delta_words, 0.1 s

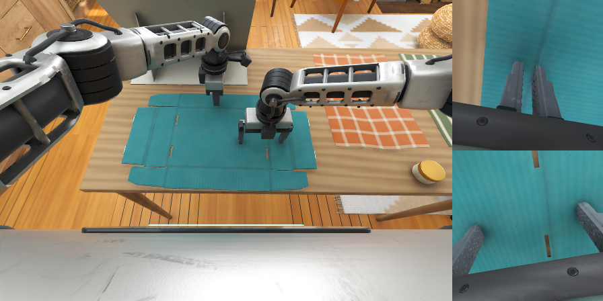R 104 508 297, 0 100 1, 100 0 1, 110. L -30 491 435, 0 100 -4, -3 -4 -100, 12. Base. Head 0 63. Camera 522, 0 89 46, 100 0 0

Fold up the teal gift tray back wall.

R right 1 down 16 near 2 tipaway 0 open 1 L right 1 down 2 away 1 close 3 B500500500 E501500
